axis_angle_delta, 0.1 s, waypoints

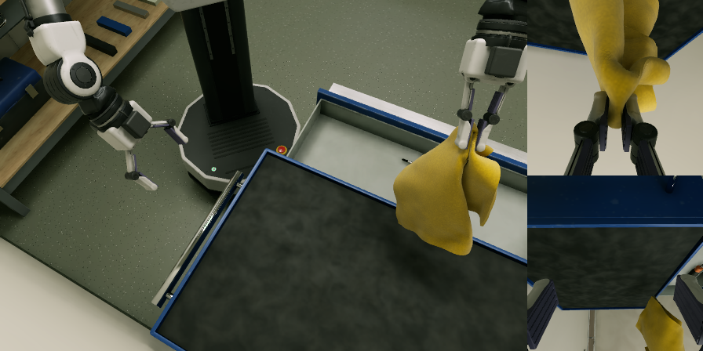R 660 -210 1117, 38 42 -83, -74 67 0, 96. L 848 239 1259, 60 -35 -72, 50 87 0, 10. Camera 1087 -117 1766, -47 9 -88, 28 96 -5

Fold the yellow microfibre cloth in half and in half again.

right position: 0.0 0.0 0.0; rotation: -0.83 0.55 -0.07 0.3
left position: -0.1 -0.1 0.0; rotation: 0.69 0.15 -0.71 0.2; gripper: 0.6
